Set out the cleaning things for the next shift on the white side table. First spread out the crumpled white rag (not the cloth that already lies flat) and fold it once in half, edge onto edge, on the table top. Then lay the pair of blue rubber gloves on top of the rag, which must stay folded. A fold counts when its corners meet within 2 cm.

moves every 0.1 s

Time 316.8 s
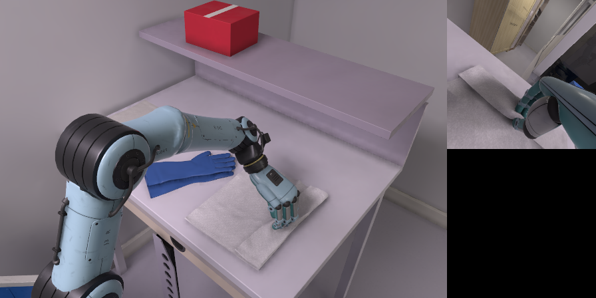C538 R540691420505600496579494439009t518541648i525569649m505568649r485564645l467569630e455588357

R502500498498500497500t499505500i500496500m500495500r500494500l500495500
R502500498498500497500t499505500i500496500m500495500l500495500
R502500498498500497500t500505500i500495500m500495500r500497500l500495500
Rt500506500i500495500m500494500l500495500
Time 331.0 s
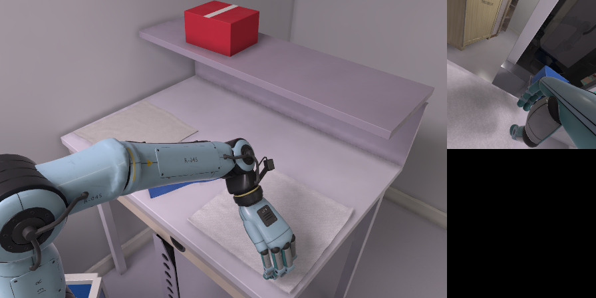C538 R529682381500600500567500426041t518526648i525585649m505586649r485585645l467588630e432587329

R491499506500476500500t500501500i500499500
R491499506501476500500t500502500i500497500m500498500
R491499506501475500500t500497500i500501500
R490499507501475499500
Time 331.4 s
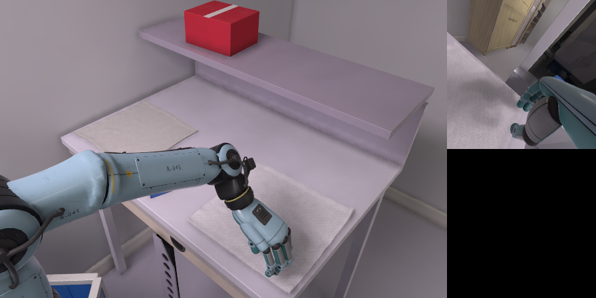C538 R526682383500600500584500446037t518529648i525583649m505584649r485585645l467588630e426589322

R490499507500475499500
R491498507500476499500
R491498506500476499500
R491499506501476499500
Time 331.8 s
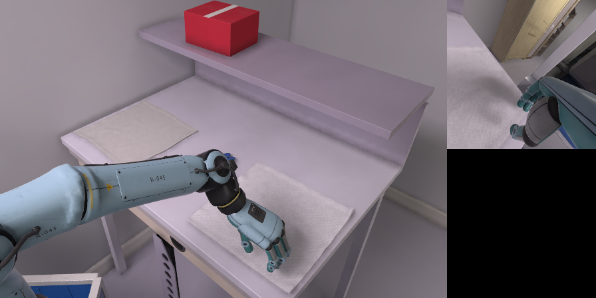C538 R523682385501600500596499471040t518527648i525585649m505584649r485585645l467588630e420591316

R491499506501476499500
R491499507501476500500
R491499507500476500500
R491499507500476500500
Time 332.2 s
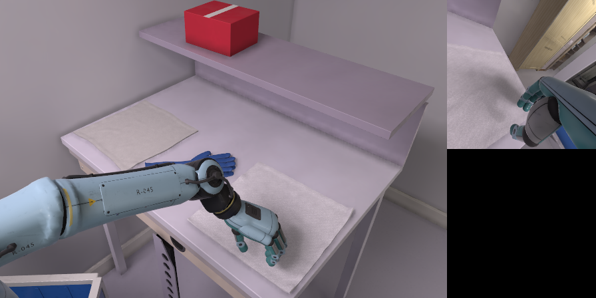C538 R520682387501600500600499497040t518527648i525585649m505584649r485585645l467588630e414593312

R491499507501475500500
R490499506501475499500
R491499506501476499500
R490499507501476499500
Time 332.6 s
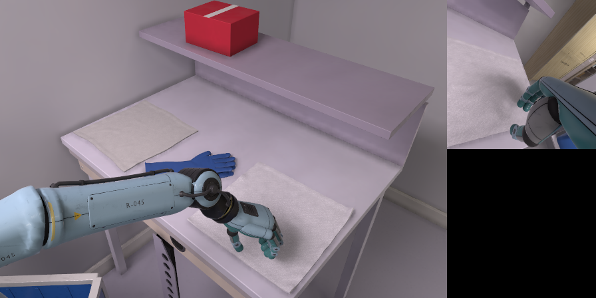C538 R517682389502600500597498524040t518527648i525585649m505584649r485585645l467588630e408595310

R489500508501476500500
R488501509501476500500
R488503509500476500500
R489505508500476500500
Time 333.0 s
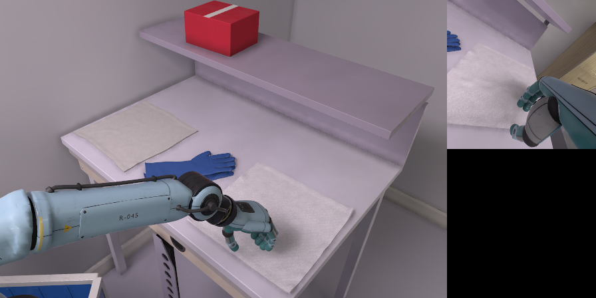C538 R514682392502600501587498549040t518527648i525585649m505584649r485585645l467588630e403595312

R489508508501476500500
R487512509501476500500
R486514510501478500500
R489511508501484500500
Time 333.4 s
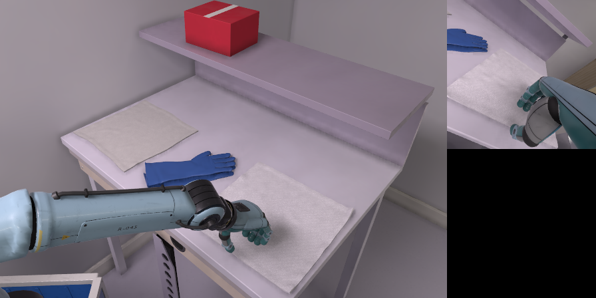C538 R510685395502600501572498569040t518527648i525585649m505584649r485585645l467588630e402595315

hold
hold
hold
hold
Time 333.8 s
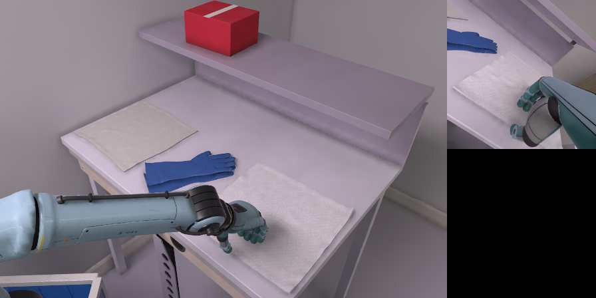C538 R508687396502600502566497575040t518527648i525585649m505584649r485585645l467588630e402595316

hold
hold
hold
R499507500
R499513499
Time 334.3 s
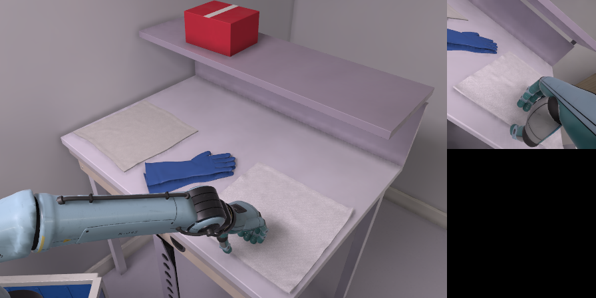C538 R508688396502600502566497575040t518527648i525585649m505584649r485585645l467588630e402595316

R498518499
R499517498
R499512499
hold
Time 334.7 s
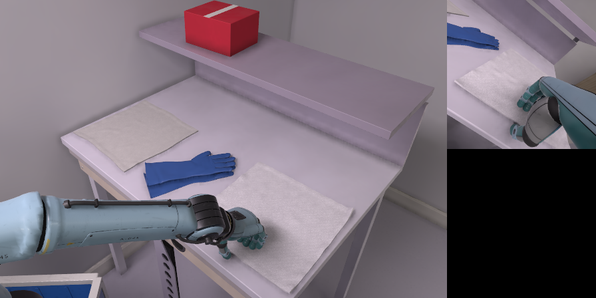C538 R508692396502600502566497575040t518527648i525585649m505584649r485585645l467588630e404595317

hold
hold
Rt500501500i500499500m500499500r500498500l500498500
Rt500504500i500495500m500496500r500494500l500495500
Rl500495500
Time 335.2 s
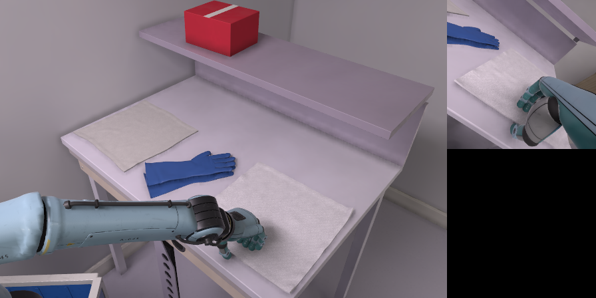C538 R508693396502600502566497575035t518529648i525582649m505582649r485581645l467584630e404595317

Rt500504500i500495500m500496500r500494500l500495500
Rt500503500i500495500m500496500r500494500l500495500
Rt500503500i500495500m500496500r500494500l500495500
Rt500503500i500495500m500496500r500494500l500495500
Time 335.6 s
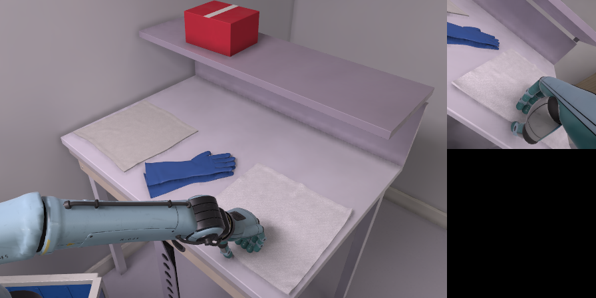C538 R508693396502600502566497575026t518533648i525577649m505577649r485574645l467578630e404595317

Rt500503500i500495500m500496500r500494500l500495500
Rt499504500i500494500m500496500r500494500l500495500
Ri500494500m500496501r500494500l500495500
Rt500504500i500494499m500496500r500494500l500495500
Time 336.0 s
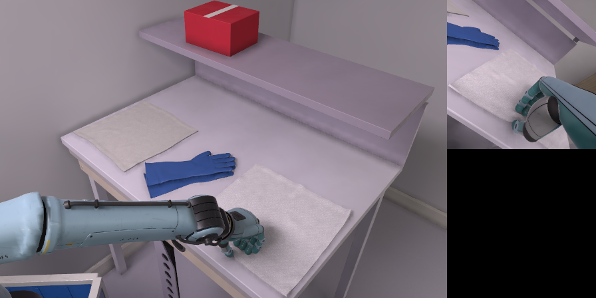C538 R508693396502600502566497575017t518536648i525570650m505572649r485566645l467571630e404595317

Rt500504500i500493499m500495500r500494500l500495500
Rt500505500i500494500m500495500r500494500l501494500
Rt500505500m500496500r500494500l501494500
Rt500505500i500495500m500496500l500494500
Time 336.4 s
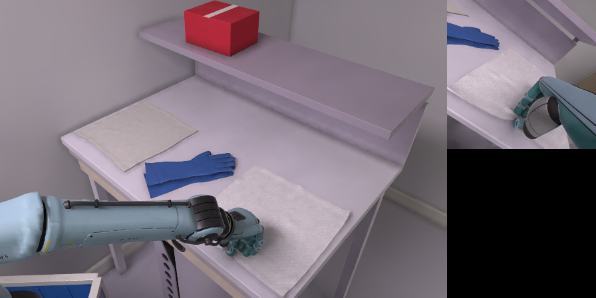C538 R508693396502600502566497575006t517541648i525565650m505566649r485559645l467564630e404595317

Rt500506500i500494499m500495500l500495500
Rt501506500i500493499
Rt501506500m500495500
Rt501507500m500495500
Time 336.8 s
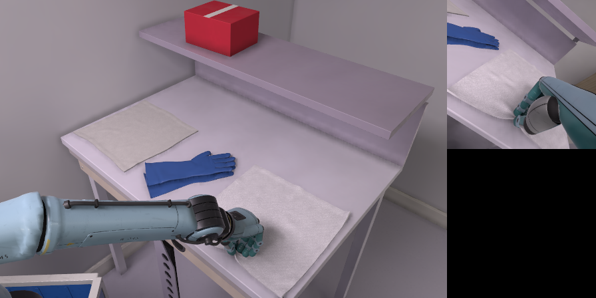C538 R508692396502600502566497575000t517545649i525560650m505561649r485557645l467560630e404595317

Rt501508499m500495500
R499501500t501508498i500496499m500498499
Rt502513496i499492497m500497498
Rt502518494i499490496m500495497
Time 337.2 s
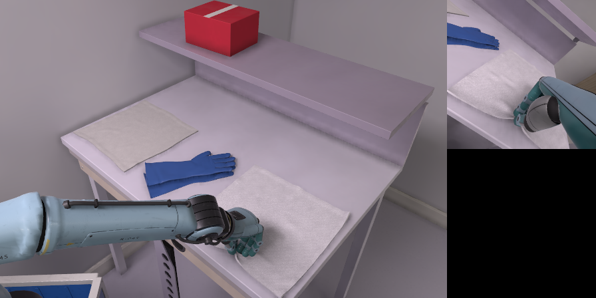C538 R508692396502600502566497575000t517547649i525556648m505561650r485557645l467560630e404595317

Rt503518494
R500501499
Rt503517494
hold
R500501500
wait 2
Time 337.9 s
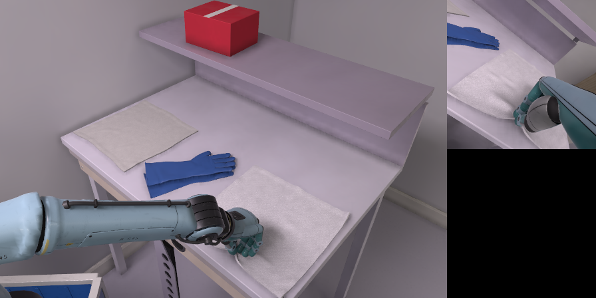C538 R508692396502600502566497575000t515548649i525555648m504560650r485557645l467560630e403595317

R502492502
R504483504501500499500e497505497
R508475508e500504497
R510472512
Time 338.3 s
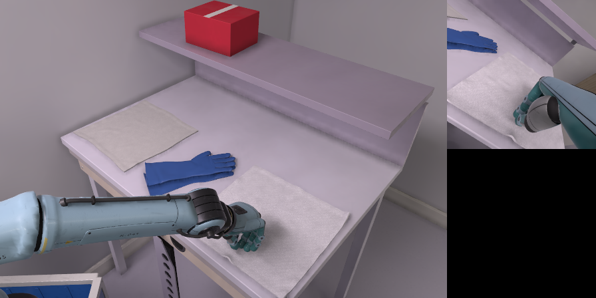C538 R509687397502600503566496575000t514548648i525555648m504558649r485557645l467560630e403596316

R512474514501500499500
R511476513
R508483509501500499500
R505490506501500499500t503502500i500506502m500502501r500504500l500504500
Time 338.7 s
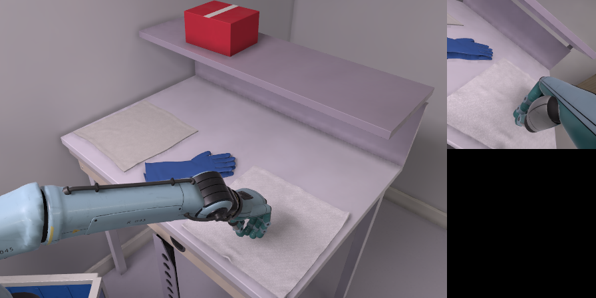C538 R512680401503600504566495575000t514548648i525555648m504559649r485558645l467560630e406595316

hold
R501499501m500502500l500503500
R500500500t503503499i500503500
hold
hold
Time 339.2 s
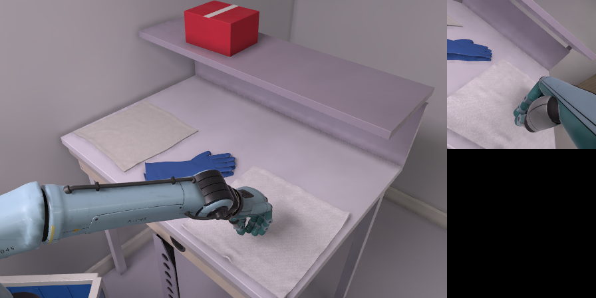C538 R513680401504600504566494575000t515547649i525558649m504561649r485561645l467564630e406595317

Rt503504499
Ri500503500
Rt503504499i501503501
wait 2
Ri500503500m500499500
Rt502503499
hold
R499500499t502503499
R495503494t502498500i501507501m500505500r500505500l499504500
R490506488t502488500i501517502m500513500r500513500l497513501
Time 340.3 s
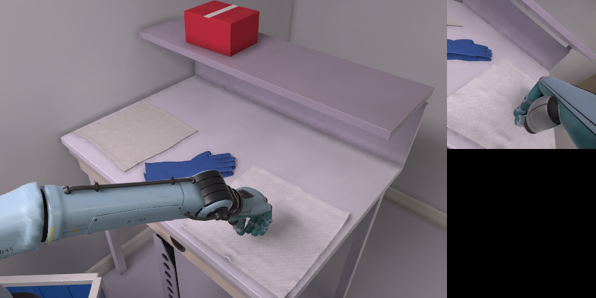C538 R512680401504600504566494575000t515547648i525558649m504561649r485563645l467565630e405595316

R486509483t502481500i502525501m500517500r500519500l499518500
R484511481501499500500i500520500m500515500r501512499l501517500
R484511481i500512499m500511500r500510500
R485513482i499504499r500505500
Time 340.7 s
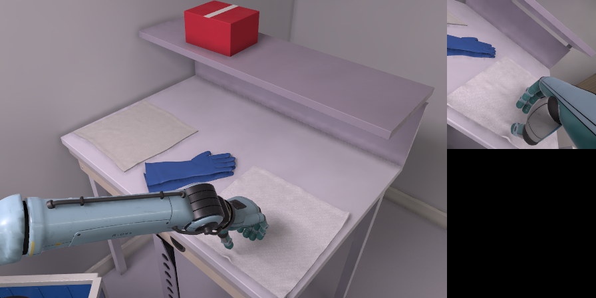C538 R508683395504600505566494575035t517529648i526582650m504580649r485580645l467585630e398598315

R488514486
R492515490t501500500
R496515494
R498515497
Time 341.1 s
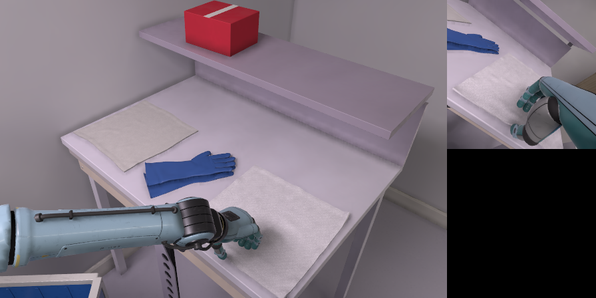C538 R505688392504600505566494575037t518528648i525583649m504583649r485584645l467586630e394601315

R499515499e501505501
R500514500e502506500
R500510500500500499500
hold
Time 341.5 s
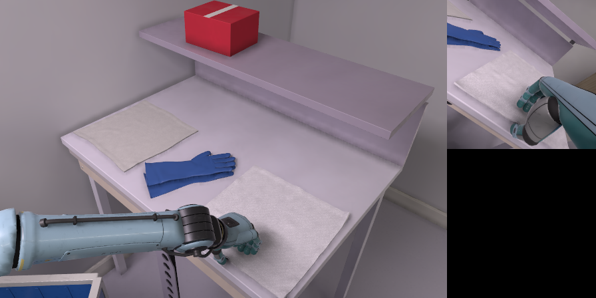C538 R505692391504600505566494575037t518528648i525583649m504583649r485584645l467586630e394602315

hold
hold
hold
R500501501t500504500i500497500m500497500r500496500l500497499
R501501502t500506500i500495500m500495500r500495500l500495499
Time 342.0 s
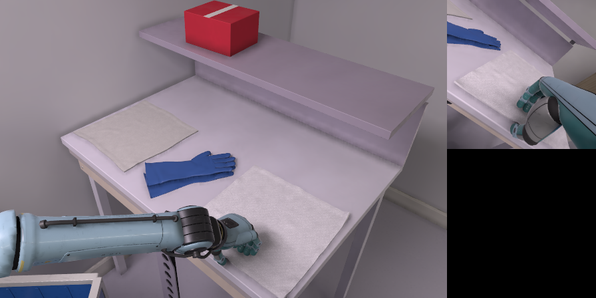C538 R505693391504600505566493575034t518529648i525582649m504582649r485581645l467584630e394603315

R502501503501500499500r500495500l500495500
R503501503t500506500i500495500m500495500r500495500l500495500
R503501503502500499500t500505500i500495500m500495500r500495500l500495500
R503501503502500499500t500505500i500495500m500495500r500495500l500495500
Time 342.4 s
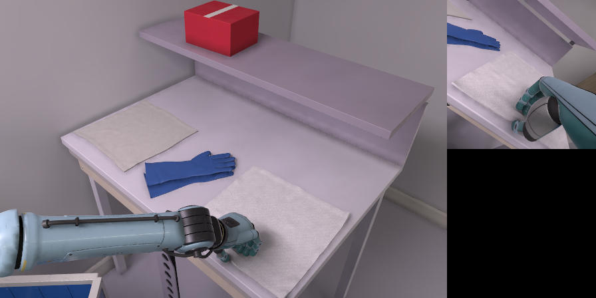C538 R505693392505600506566492575022t518536648i525576649m504575649r485575645l467577630e395602315

R503501503502500498500t500505500i500495500m500495500r500495500l501495500
R503501503502500498500t500506500i500495500m500495500r500495500l501495500
R502501503503500497500t500506500i500495500m500495500r500494500l500495500
R502501503503500497500t500506500i500494500m500495500r500494500l500495500
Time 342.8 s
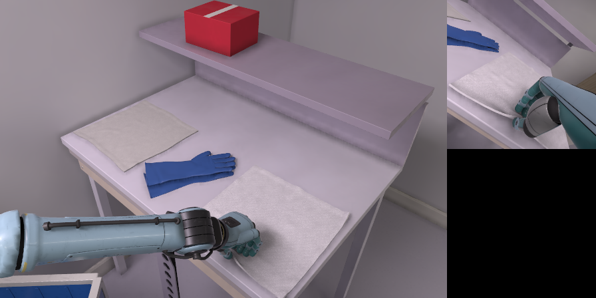C538 R506692393507599508565489575010t518542649i525570649m504569649r485568645l467571630e395603316

R502501503503500497500t500506500i500494500m500495500r500494500l500495500
R502501502504500496500t500506500i500494500m500494500r500494500l500495500
R502502502505500495500t500507499i500494499m500494499r500494500l500495500
R501502502506500495500t500508499i500493499m500494499r500494500l500495500
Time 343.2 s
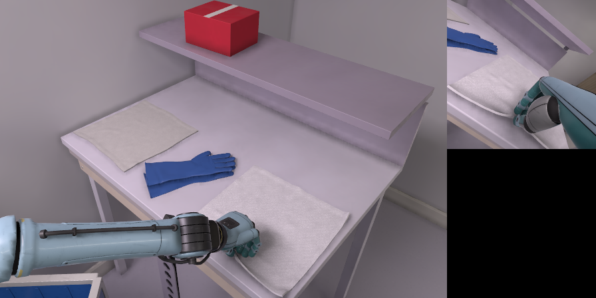C538 R507692394511599513565483574000t518546649i526564650m504563649r485560645l467564630e393605315

R501502502505500496500i500493499m501494500l500495500
R501502501t500504499i499493499m501494500
Rt500510497m501497499
R501501500t501517495i499492497m500496497
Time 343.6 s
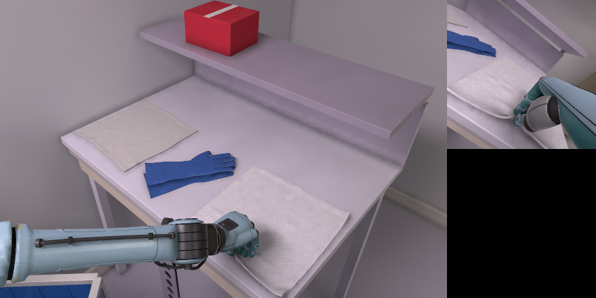C538 R507692395514598516564479574000t518546650i525562650m505561650r485557645l467560630e391608315

R502494502499500500500t501521493i499490496m500496497
R503485504498500502500
R506477507495499504500
R508473510493499506500
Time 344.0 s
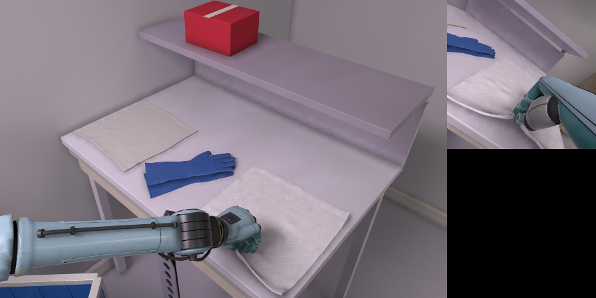C538 R508688396511598513564483575000t518548649i526563650m504561650r485557645l467560630e393605315

R510473512491500507500
R511475512491500507500
R508483509493500505500
R505491505496500503500
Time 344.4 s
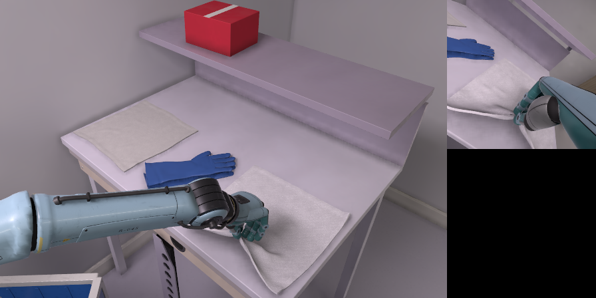C538 R511681399504600505565494576000t518548649i526563650m504561650r485557645l467560630e402598316

R502496502
hold
hold
hold
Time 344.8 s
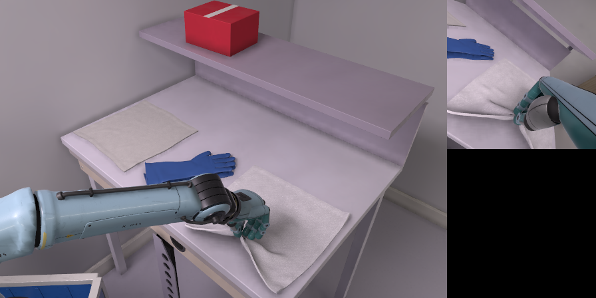C538 R511680399504600504565495576000t518548649i526563650m504561650r485557645l467560630e403597316

hold
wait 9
R506489508
R514478516
R521467525
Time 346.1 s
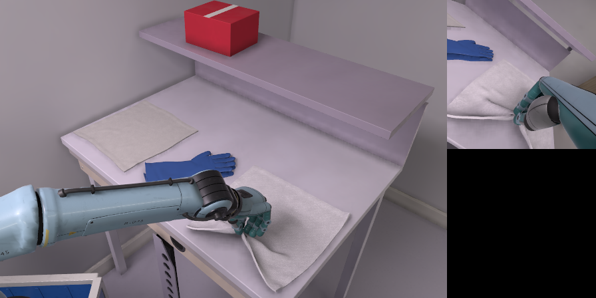C538 R513678401504600504565495576000t518548649i526563650m504561650r485557645l467560630e405596316

R526462531
R530463536
R533467539
R536474543501500500500
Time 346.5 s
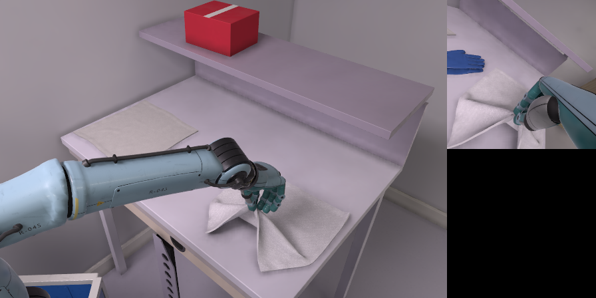C538 R522666411503600503565495576000t518548649i526563650m504561650r485557645l467560630e416591321

R538483544
R539495546
R538508545
R534523541
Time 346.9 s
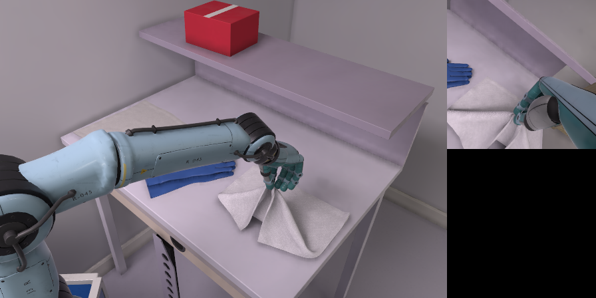C538 R534663425503600504565495576000t518548649i526563650m504561650r485557645l467560630e431587331

R530535536
R526542531
R524543528
R521540525
